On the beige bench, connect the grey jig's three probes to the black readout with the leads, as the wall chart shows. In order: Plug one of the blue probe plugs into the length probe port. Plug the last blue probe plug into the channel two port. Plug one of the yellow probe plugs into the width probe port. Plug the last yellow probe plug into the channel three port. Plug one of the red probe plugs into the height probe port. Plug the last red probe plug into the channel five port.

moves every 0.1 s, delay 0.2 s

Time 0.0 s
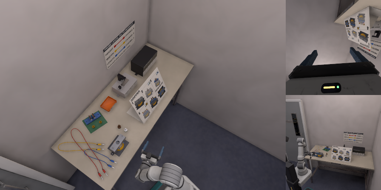C558 R534837357541508591411525538110e543747292

hold
R500497500
R500491500e500491500
R500482500e500482500
R500475500e502476499
R500473500e505476498
R501475500e503477499
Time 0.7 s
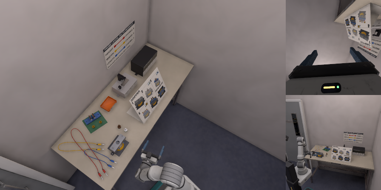C558 R534832357541508591411525538110e543743291

R500478500e500478500
R500480500e498479501
R500483500e494481502
R501490500e493487503
R500497500
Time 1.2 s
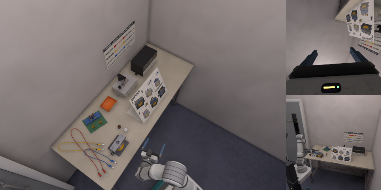C558 R534820357541508591411525538110e545731291

hold
hold
hold
R495498496498500503460
R489497491495499506460
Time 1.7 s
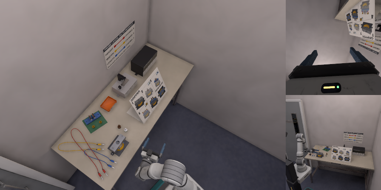C558 R534819357541508591411525538110e543728292

R479495481490498511460
R470493471486497516500
R458489460480494522460
R450487453475491525460
R445486448472488526460
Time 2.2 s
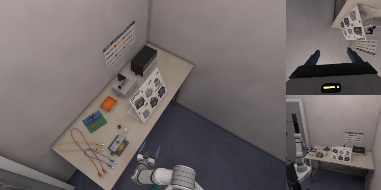C558 R525816348535529589407514533087e552724285

R443485446470486526460
R442484444469483525461
R443481442468480523500
R444481440467478521500
R445481440468477519500
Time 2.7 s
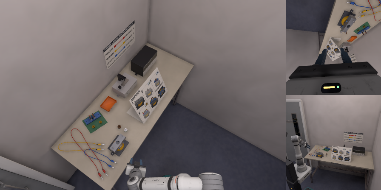C558 R497809320494576564402484510042e580720278

R451482447471479516500
R460484457476481513500
R472488471483486510500
R483493483489491506500
R492496492494495503500
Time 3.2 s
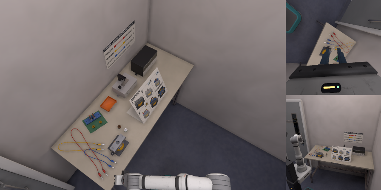C558 R474800293457589513410458490026e588720277

hold
hold
hold
B501500498
B504500492
B507500482
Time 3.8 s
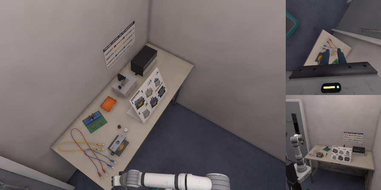C558 R471799290453588504412454488026e587720277

B511500469
B515500456
R500500501 B520499444
R500501502500501500500 B523499432
B526499421
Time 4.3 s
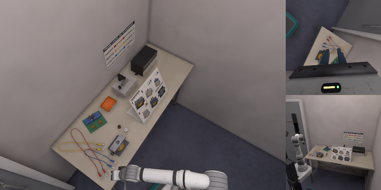C558 R469799299453588506412454492026e584720280

R500500501 B529499411
B533497400
R500500503 B534497390
B534498383
B536496377
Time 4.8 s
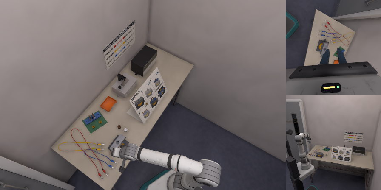C558 R469799332455588515412454509026e579720293

R501500499 B540492379
B540494381
B538497382
B541491386
B541489397
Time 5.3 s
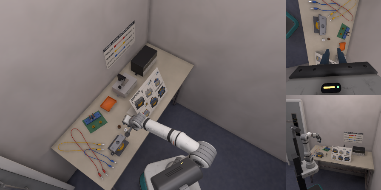C558 R484799383462588528419454536026e575720309

R507500507 B535496410
B533494410
B532488432
B527490441
R500500499 B521493445
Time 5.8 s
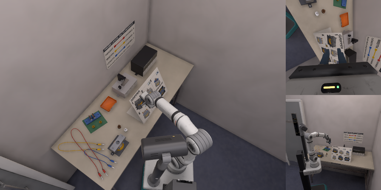C558 R512799426475588540436454561026e577720328

B521488460
B517486469
R508500503 B510488475
B506488480
R494499496 B503486489
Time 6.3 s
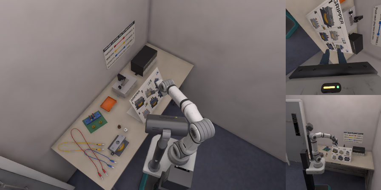C558 R540799450482588544449454573026e581720341

R503500500 B500486494
R501500501500499500500 B500486501
B503486510
B507486523
B511487539
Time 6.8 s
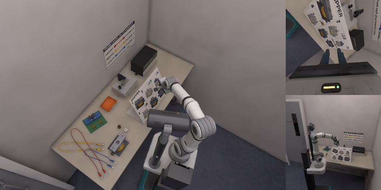C558 R543799453483588544451454574026e582720343

B514487559
R498500499 B517488578
R498500499 B520490595
B524491609
B527492622
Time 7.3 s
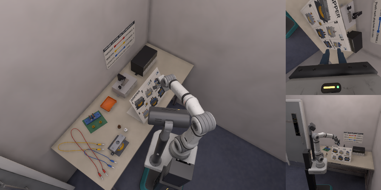C558 R539799458481588544447454571026e584720350

R499500500 B529493631
B531496639
B534499647
B535499653
B535499653
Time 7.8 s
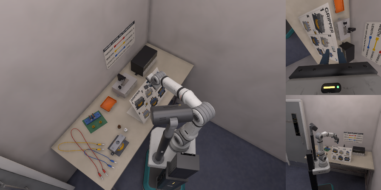C558 R517798460472588539433453558026e584720365

R503499497 B537503653
B539507651
B536504644
B532502637
B537510621
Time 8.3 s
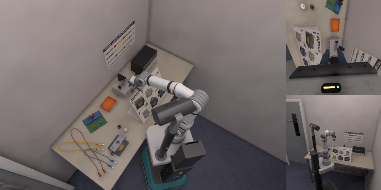C558 R483799452461588527418454533026e578720383

B535511602
R490505504 B530503583
B526503582
B524507572
R491504501 B519508561
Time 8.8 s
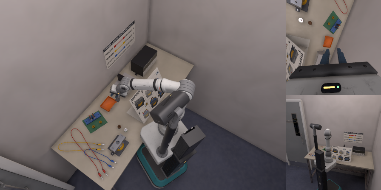C558 R456800432455589513411454504026e569720398

B513504549
B511506538
R502499500 B508509522
B504508513
R501500501
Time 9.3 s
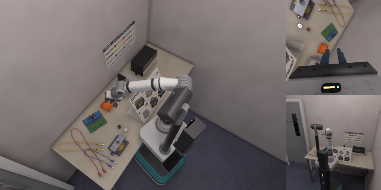C558 R447798418452588505413453488026e562720405

hold
hold
hold
hold
hold
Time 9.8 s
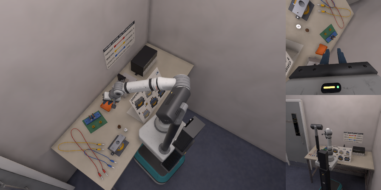C558 R444799417453588504412454486026e560720406

hold
hold
hold
hold
R500505494500498499500 B500500500
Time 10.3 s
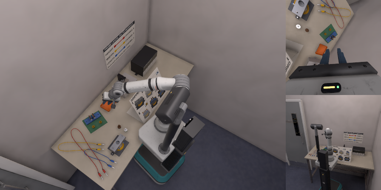C558 R444799417453588503412454486026e560720406

R501511487500495498500
R502522476500491495500
R503531464499487493500
R504541453500484491500
R503546448500482490500
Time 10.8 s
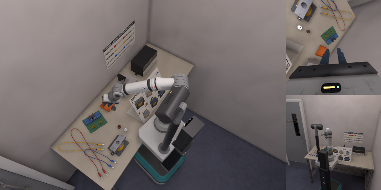C558 R444803412455590501412456481026e558720407

R503548446501481490500
R504548446501480490500
R504548447502480490500
R504548447502481490500
R503549446503481490500
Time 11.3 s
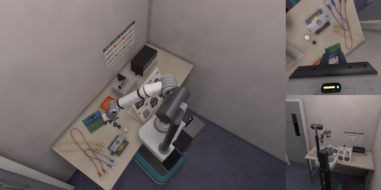C558 R447826386473596491416472453026e541720404

R503549446503481490500
R502551449504481490500
R502552453505481491500
R502551459505482492500
R502549464505484493500
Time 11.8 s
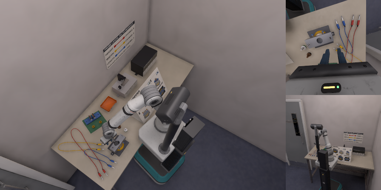C558 R450851360493599492433490426026e516728390

R502547471505486494500
R502544477504487495500
R501534485503490496500
R500523491502493498500
R500511496
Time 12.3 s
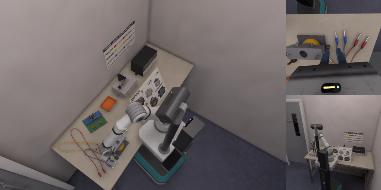C558 R451876343506600502456505410026e498745372

R500503499500499500500
R500499500
hold
hold
R501508499
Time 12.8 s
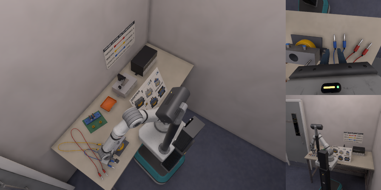C558 R451882340508600505462508408026e494749368

R501516498
R501525497500501500500
R501527497
R502525499
R501518499
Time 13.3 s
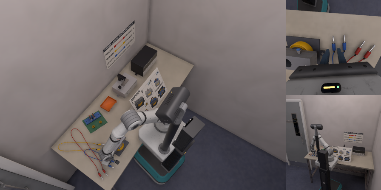C558 R452889339508600505461508408026e492753366

R501510500
hold
hold
R500499500500500500474
hold
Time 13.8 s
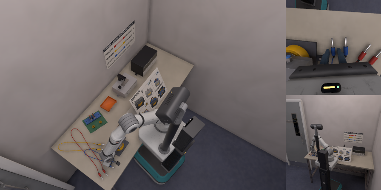C558 R452896339508600505461507408026e489758363

hold
R500500500
hold
hold
R500499500
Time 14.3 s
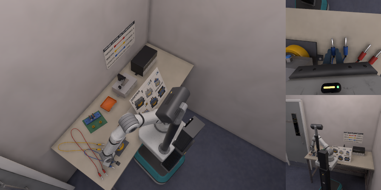C558 R452896339508600505461507408013e489758363

R500494500
R501486500
R501474500
R500466500
R500469501
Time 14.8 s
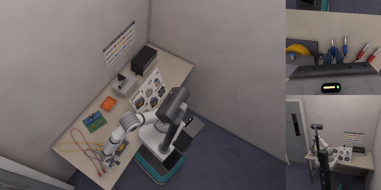C558 R452890339508600504461507408013e491754365

R500478501
R500489500
hold
hold
hold
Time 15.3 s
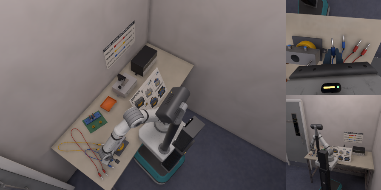C558 R452881339508600505461507408013e495748368

R497494501499503500500
R493486502497507501500
R486473504494514501500
R480462506491520502500
R472449508488527504500
R468441510487531506500
